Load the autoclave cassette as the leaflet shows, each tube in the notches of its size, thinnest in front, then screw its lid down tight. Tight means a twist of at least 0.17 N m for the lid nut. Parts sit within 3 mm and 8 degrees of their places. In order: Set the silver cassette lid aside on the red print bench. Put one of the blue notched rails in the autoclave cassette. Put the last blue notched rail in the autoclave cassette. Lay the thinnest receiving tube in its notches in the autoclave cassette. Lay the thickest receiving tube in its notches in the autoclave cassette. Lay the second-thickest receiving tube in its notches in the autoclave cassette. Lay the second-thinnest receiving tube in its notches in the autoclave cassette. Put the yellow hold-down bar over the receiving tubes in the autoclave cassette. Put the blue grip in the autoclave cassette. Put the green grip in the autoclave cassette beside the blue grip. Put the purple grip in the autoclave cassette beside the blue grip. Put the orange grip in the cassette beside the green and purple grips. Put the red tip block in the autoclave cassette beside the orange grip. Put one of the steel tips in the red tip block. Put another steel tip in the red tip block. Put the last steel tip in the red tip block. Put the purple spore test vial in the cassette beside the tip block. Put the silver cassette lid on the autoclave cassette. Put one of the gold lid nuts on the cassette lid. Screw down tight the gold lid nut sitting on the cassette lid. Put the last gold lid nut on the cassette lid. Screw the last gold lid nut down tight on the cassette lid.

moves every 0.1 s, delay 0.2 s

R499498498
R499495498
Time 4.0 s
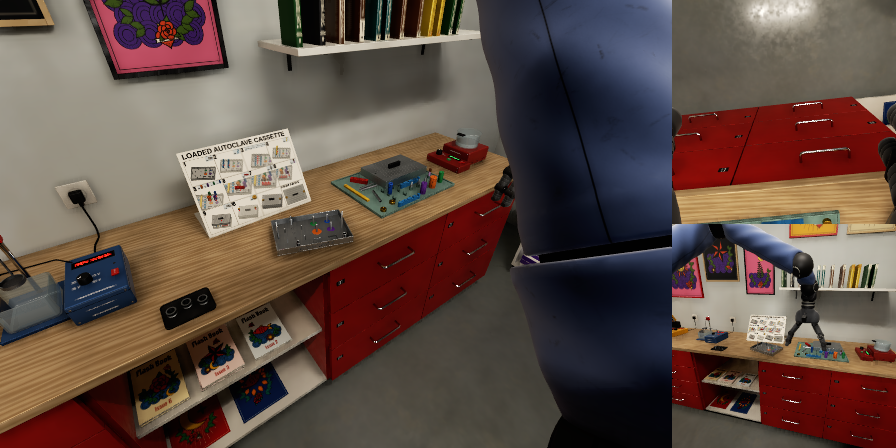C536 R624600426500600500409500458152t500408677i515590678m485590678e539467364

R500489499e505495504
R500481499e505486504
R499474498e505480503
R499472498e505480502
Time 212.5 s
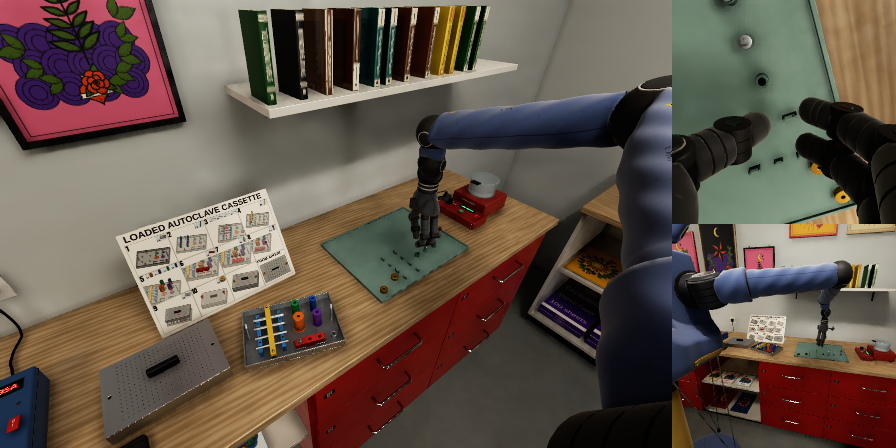C536 R572662455501600494523494403020t500478676i515521678m485521678e627538373

R520515516
R512515509
R506512504
R501507500
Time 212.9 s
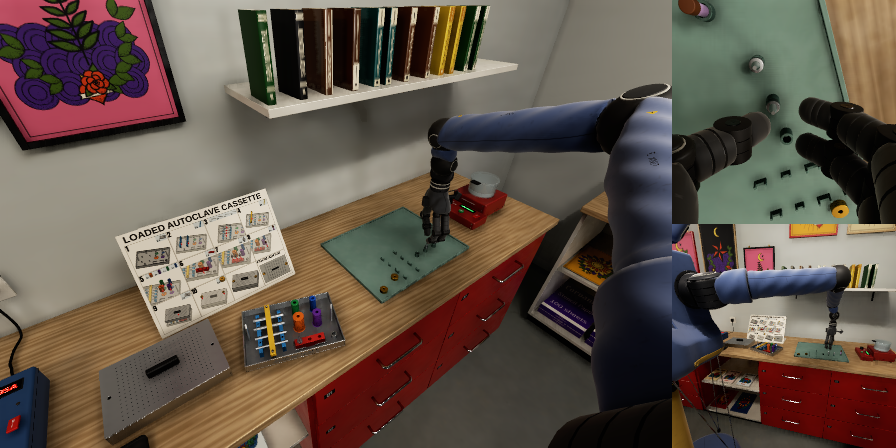C536 R583668465501600494522494403020t500478676i515521678m485521678e625541375

R499502499
R499499499501500500500
hold
hold
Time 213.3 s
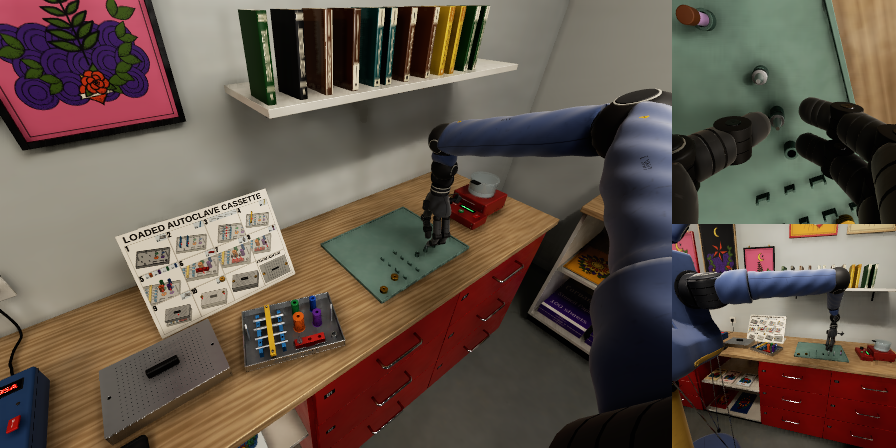C536 R584671465502600495522495403020t500478676i515521678m485521678e624543376

R498506499
R497514500
R497518500e493518506
R497515500e496519504
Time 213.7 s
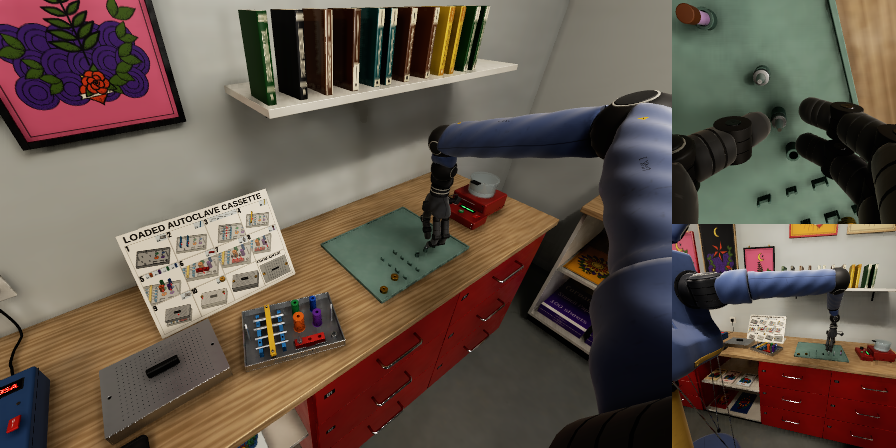C536 R584673466501600495522495403020t500478676i515521678m485521678e624544376

R499512499e495513504
R499507498e494507504
R499502498e496505503
hold
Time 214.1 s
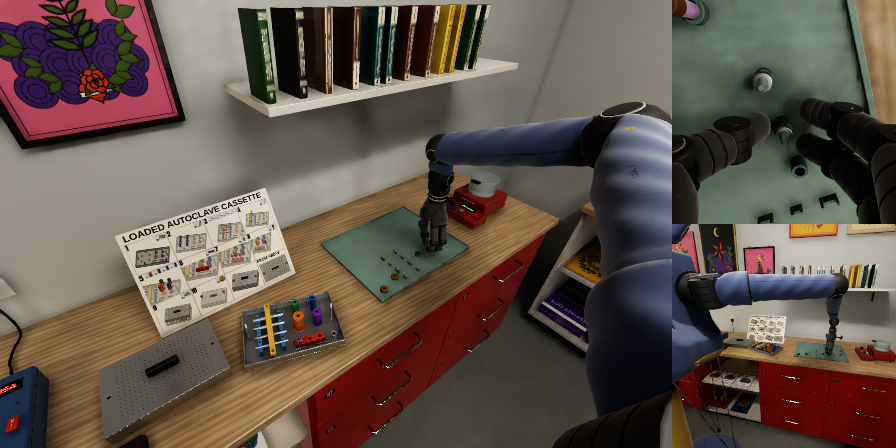C536 R583679466502600495522495403020t500478676i515521678m485521678e622549377

hold
Rt500503500i500496500m500496500
Rt500504500i500495500
Ri500495500m500496500
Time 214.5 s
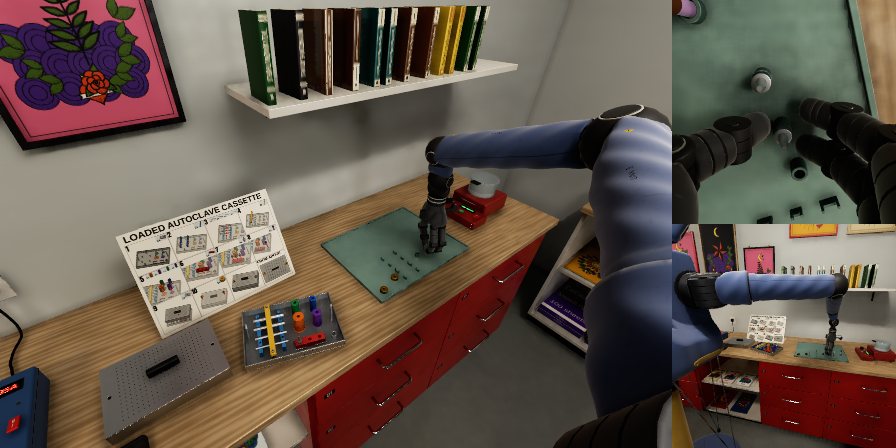C536 R583681466502600495522495403020t500478676i515521678m485521678e622550377

Rt500504500i500495500m500496500
Rt500504500i500495500m500496500
Ri500495500m500496500
Rt500499500i500495500m500495500
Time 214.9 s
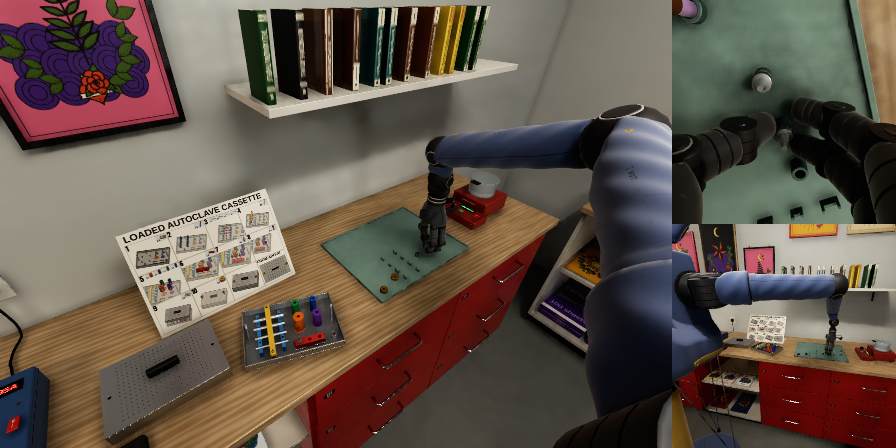C536 R583681466501600496522495403010t500483676i515514678m485515678e622550377

Rt500498500i500495500m500501500
Rt500503499i500499499m500498499
Rt500509497i500496497m500495497
Ri500497498m500494498
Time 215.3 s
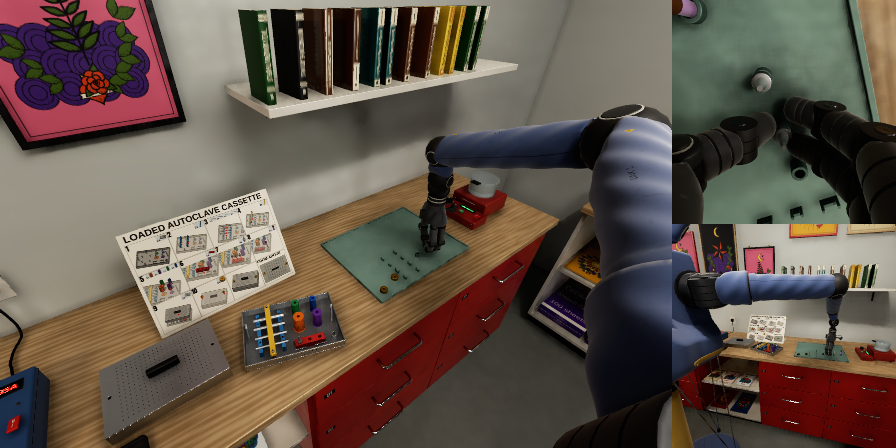C536 R583681466501600496522495403007t500482676i515509678m485514678e622550377

hold
Rm500494498
Rt500507497i500499499m500493497
Rt500508497i500498499m500492497
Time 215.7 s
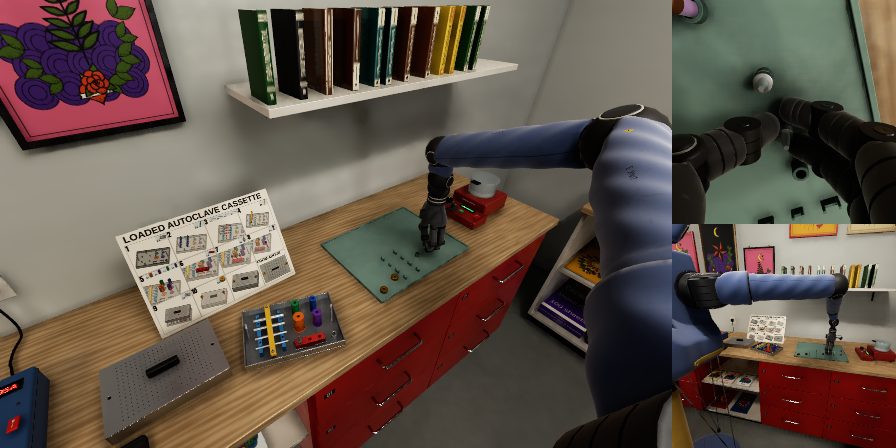C536 R583681466501600496522495403002t500485676i515506676m485513678e622550377

R499497498t500510496i500497499m500491497
R499492498t500511495i500496498m500490496
R499486498i500497499
R499482498t500510496m500489496
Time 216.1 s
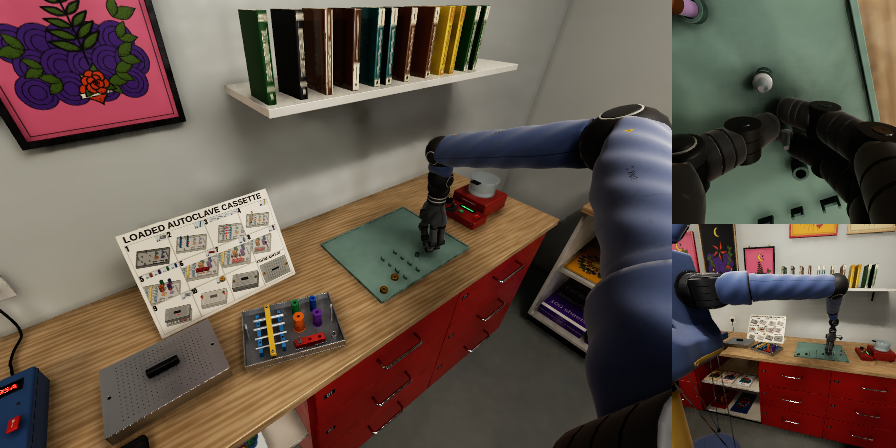C536 R583680466502600495522495403000t500486676i515503675m485513678e622550377

R499481496m500488495
R495480489
R490479479m500487495
R482482464
